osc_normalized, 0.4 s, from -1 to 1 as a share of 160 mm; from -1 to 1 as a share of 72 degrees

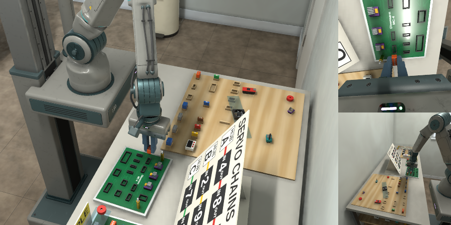R 358 -235 913, -1 0 -100, -100 6 1, 11. Base. Camera 653 -1046 1835, -21 71 -67, 96 28 0

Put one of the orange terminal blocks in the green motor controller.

[-0.009, -0.067, -0.047, -0.003, -0.003, -0.004, 1.00, 0.000, 0.000, 0.000]
